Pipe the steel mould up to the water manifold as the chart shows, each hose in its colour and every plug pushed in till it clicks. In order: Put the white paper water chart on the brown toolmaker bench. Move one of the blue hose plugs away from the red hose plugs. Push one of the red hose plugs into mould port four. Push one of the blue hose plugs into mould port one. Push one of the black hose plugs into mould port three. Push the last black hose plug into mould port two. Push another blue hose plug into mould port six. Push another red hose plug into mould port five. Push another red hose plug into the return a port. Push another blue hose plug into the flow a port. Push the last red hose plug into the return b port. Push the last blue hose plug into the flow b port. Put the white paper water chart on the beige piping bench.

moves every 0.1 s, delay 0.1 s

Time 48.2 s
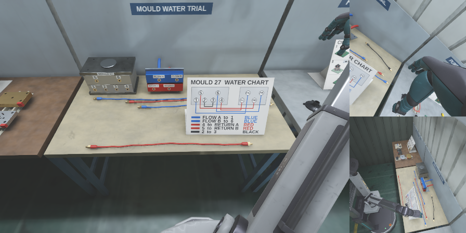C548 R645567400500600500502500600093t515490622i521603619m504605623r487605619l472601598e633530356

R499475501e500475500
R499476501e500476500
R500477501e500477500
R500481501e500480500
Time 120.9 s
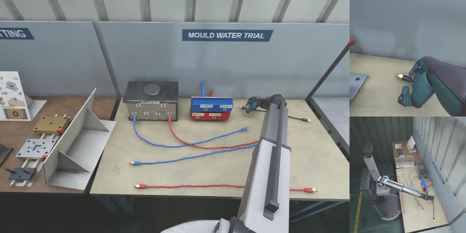C548 R615697444453588509528505596015t517524604i517572605m506536587r492532578l482532570e621649390

hold
R499500500
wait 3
R500501506500499500500
R501503512
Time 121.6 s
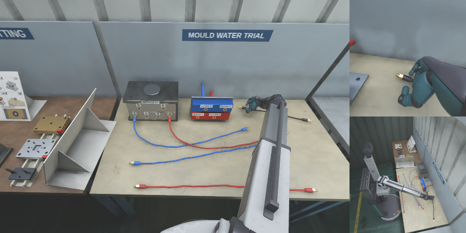C548 R615697444453588509528505596015t517524604i517572605m506536587r492532578l482532570e621649391

R501509514500499499500
R501515511500499499500
R500518506
R500516502
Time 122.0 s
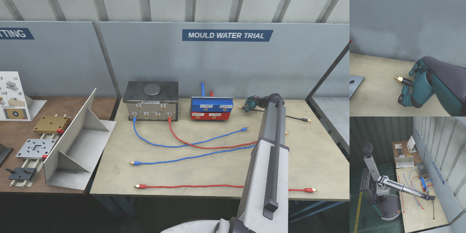C548 R615702448454588508526505596015t517524604i517572605m506536587r492532578l482532570e621654396

R500511500
R500507500
hold
hold
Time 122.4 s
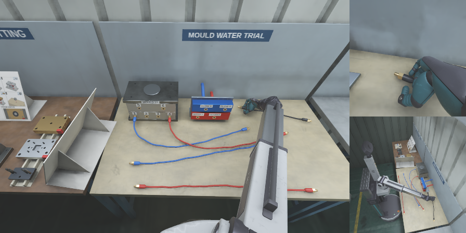C548 R615706449454588508527505596015t517524604i517571605m506536587r492532578l482532570e621656396

R500502500
hold
Rt501501500i500499500
R500501500t501502500
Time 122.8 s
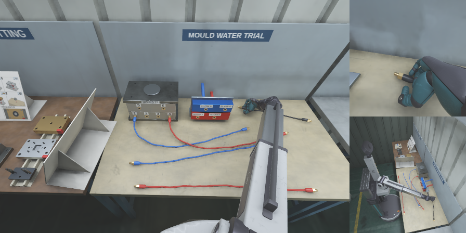C548 R615706449454588508527505596015t517524604i517571605m506536587r492532578l482532570e622656396

Rt501507498i501493498m500499497r500499497l501500498
Rt501515495i502485494m500498496r500499496l501499496
Rt502523490i504478487m500498496r500499496l502499496
Rt503523489i505480487m500498496r500499496l502499496
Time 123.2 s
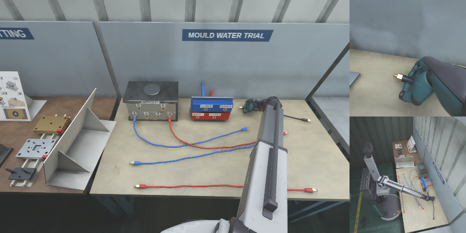C548 R615706449454588508527505596000t518533602i519561601m506535583r492531575l482531567e621657395

Rt503522489i504482489m500498496r500499496l502500496
Rt502523486i503482490m501499496r500499496l501499496
Rt503523484m501499496r500499496l501499496
Ri504482488m500499496r500499496l500499496
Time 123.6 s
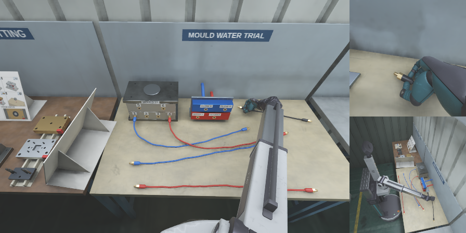C548 R615706449454588508527505596000t518535605i519560602m507533578r492529571l484530562e622656396

Ri504481487m500499496r500499496
Rt502522483m500499496r500499496
Rm500500496r500500496l500501499
hold
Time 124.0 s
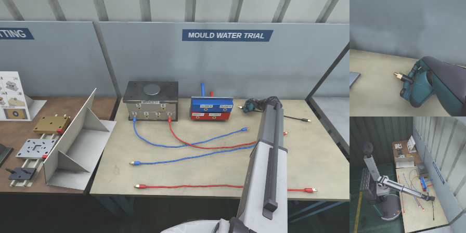C548 R615706449454588508527505596000t519535604i519560602m507532573r492528567l483530558e622656396

hold
R499499500m500500498r500500497l501501499
R499493499500501500500
R499486497500503500500t502520485i504482488
R497479491500509500500t501516488i503486491m500500498r500500497l500500499
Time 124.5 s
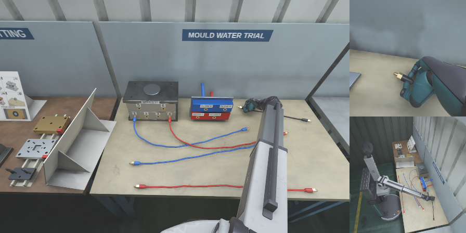C548 R615704448454588509528505596000t519535604i519560602m507532570r492529564l483531556e621654394

R495475486500514501500t501512492i502490495l500500498
R493476482501518501500t500508494i501492497l500500499
R492481480501519501500t501511492i502489494l500500501
R491485480500520500500t501513491i503486491r499500500
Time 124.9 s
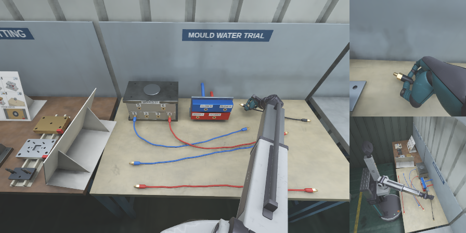C548 R613695442456588519547505588000t518535604i519561603m507532569r492528562l483531555e611646383

R491488480500520500500t502516489i504484488m500500501l501500502
R490489480500520500500t501518488i504482487
R490490480501519500500t502521486i505481485
R490491480501519500500t502522485i505480485
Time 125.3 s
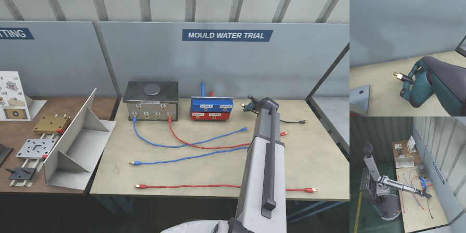C548 R609689434463587531570505571000t518535604i519560602m507532569r492528563l483531556e598642373

R489492480500520500500t503525483i505478483
R488493480500520500500
R488493480500520500500
R488494480500520500500
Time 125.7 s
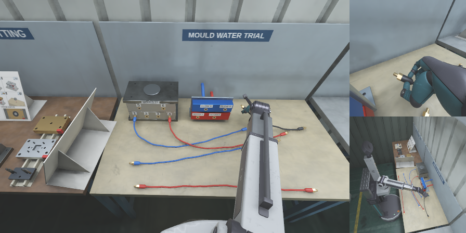C548 R605686426473587542587504548000t518535605i519559602m507532570r492528563l483531556e585639364

R487494480500520500500t504526481
R487495480500520500500
R486495480499520500500
R485496480499520500500
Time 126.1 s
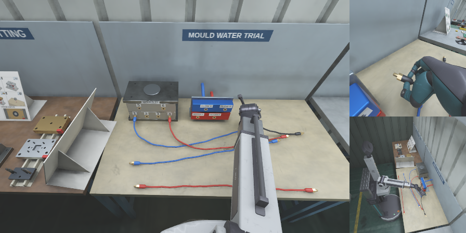C548 R601683417486586549598504522000t517535605i519559602m507532570r492528563l483531556e572636359

R484496479499520499500
R483496479499520499500
R482496479499520500500
R481497478499520500500
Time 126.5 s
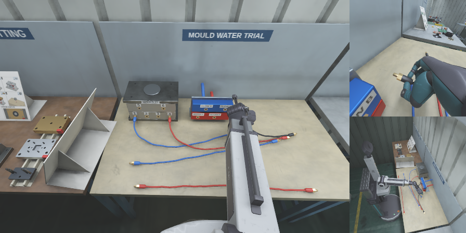C548 R594681408501586551600503493000t517535605i519559602m507532570r492528563l483531556e560635356

R479497478498520500500
R476496478498520500500
R474496477498520500500
R470497476498520500500
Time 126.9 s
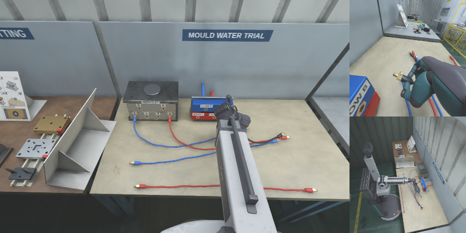C548 R585679398516586549594503466000t517535605i519559602m507532570r492528563l483531556e547633355

R465497475497520500500
R459497474496519500500
R454497474496518501500
R450499476496515501500
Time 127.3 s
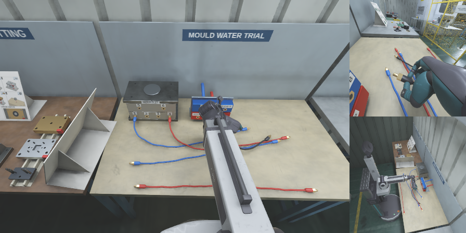C548 R571677387529586541581501441000t517535605i519559602m507532570r492528563l483531556e532632355

R448500479495512502500
R447501483495508502500
R446502487496504503500
R445503492497501503500
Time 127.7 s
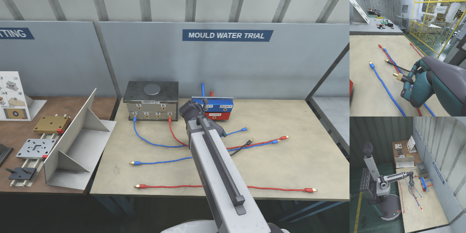C548 R549676378534588533571499430000t517535605i519559602m507532570r492528563l483531556e514631354

R445504496497498503500
R445505501497495503500
R445507505498492504500
R447508511499489504500
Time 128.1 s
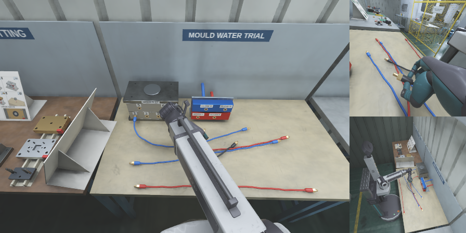C548 R526678377530590533574500433000t517535605i519559602m507532570r492528563l483531556e496632353

R448510515500487504500
R450511519501485504500
R451512523501483504500
R454513527502482505500
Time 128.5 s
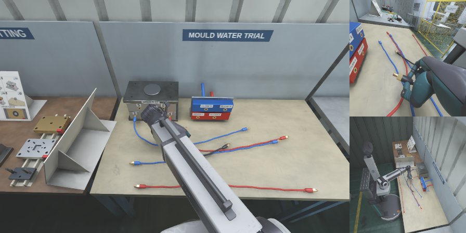C548 R505682384520590539586504448000t517535605i519559602m507532570r492528563l483531556e480634354

R456514529502481505500
R459515530503480505500
R462516531503480505500
R467516530502482505500
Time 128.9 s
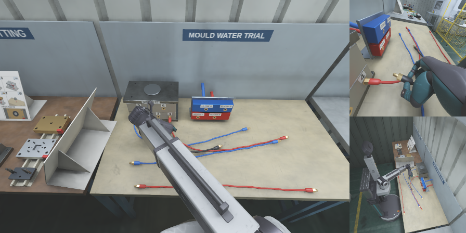C548 R486688396503589546596510473000t517535605i519559602m507532570r492528563l483531556e470639357

R473516527502484505500
R481516521502487504500t506526481
R489515515501490503500
R495512509500493502500
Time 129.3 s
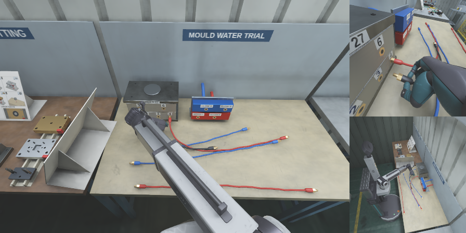C548 R476694405489587548599516493000t518535605i519559602m507532570r492528563l483531556e468644360

R499510505500496501500
R501506502
hold
hold
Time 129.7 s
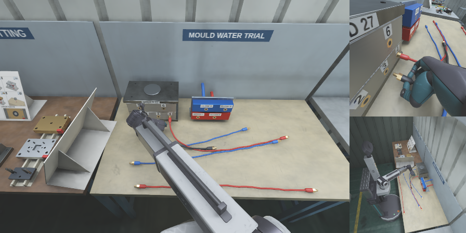C548 R475698407486587547599517498000t518535605i519559602m507532570r492528563l483531556e468646360

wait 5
R502500501
hold
hold
hold
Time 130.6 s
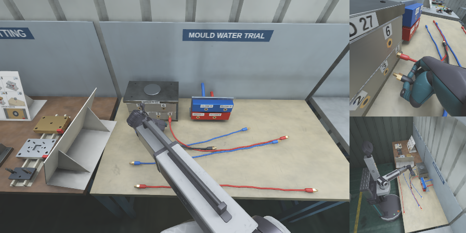C548 R475698407486587547599517498000t518535605i519559602m507532570r492528563l483531556e468646360

R500497503499498500500
R500494506497496500500
R501495508
R501498508499498501500
R501499506
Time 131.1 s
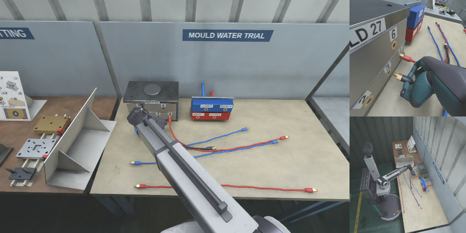C548 R475696410484588544599517502000t518535605i519559602m507532570r492528563l483531556e469644363

hold
hold
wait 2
R501501503499500500500
R502501504
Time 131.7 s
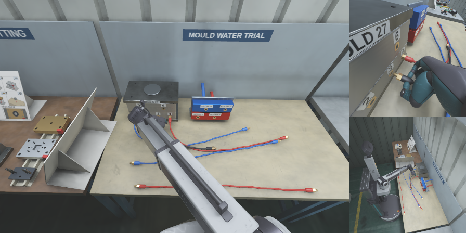C548 R475696410483588544598518502000t518535605i519559602m507532570r492528563l483531556e469644364

R502501504499501500500
R501500504
R501500505
R501500505
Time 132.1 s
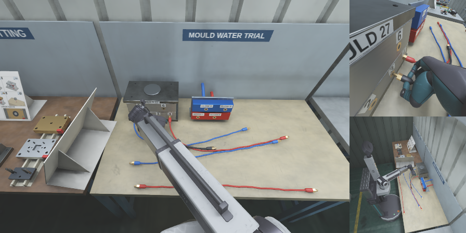C548 R475696412484589543598517502000t518535605i519559602m507532570r492528563l483531556e469644366

hold
hold
hold
R501500503
R501500506
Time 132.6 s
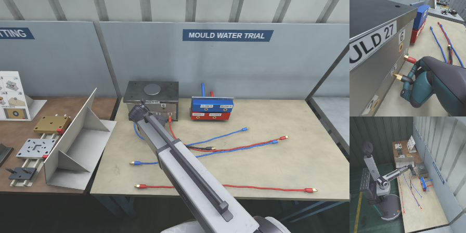C548 R475696413483589543598517502000t518535605i519559602m507532570r492528563l483531556e469644367

R501500507
R501500508
R501500508499500500500
R501500508
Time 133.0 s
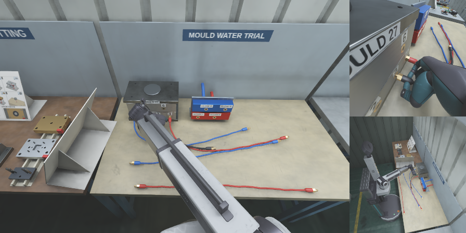C548 R475696415484589543598517502000t517535605i519559602m507532570r492528563l483531556e469644369

R501501510
R500501511
R500501512t505526480i505479485
R500501511
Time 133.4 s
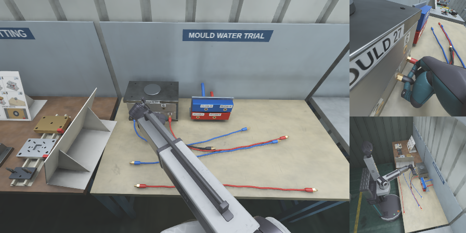C548 R475696417484589543598517501000t516535605i519559602m507532570r492528563l483531556e469644371

hold
R501501509
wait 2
R501501505
R501501502
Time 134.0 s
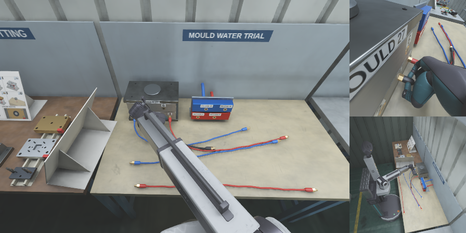C548 R475696418484589543599517501000t514535605i519560602m507532570r492528563l483531556e469644371

R501501499
R502501497
hold
hold
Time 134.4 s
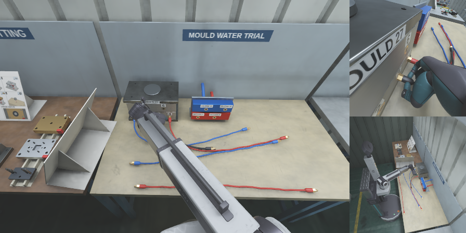C548 R475696416484589543598517502000t516535605i519559602m507532570r492528563l483531556e469644369

R501501499
hold
R501499500500500500500
hold
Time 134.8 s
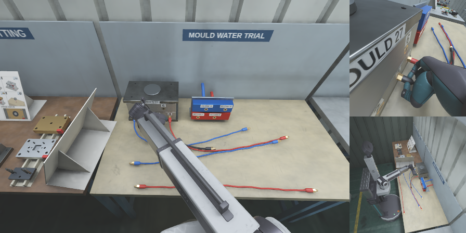C548 R475696416484589543599517502000t516535605i519559602m507532570r492528563l483531556e469644369

hold
R501500500
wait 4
Rt504526481i505480485l500500501
Rt501514492i502489494
Rt500499500i500501500r501500500l501500500
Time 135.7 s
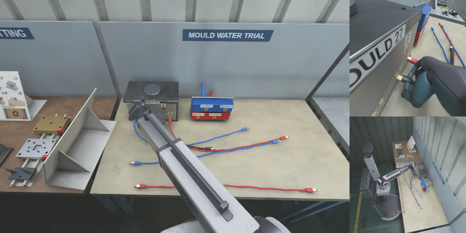C548 R475696416484589543599517502000t516535605i519560603m507532570r492528563l482531556e469644369

Rr501500500l501500500
Rr499500500
Rt500499499i500501500r499500500
R501500501
Rt500494499i499505501m500500502r500500501l500500502
Rt500491500i498509502m500502508r500500505l500499505
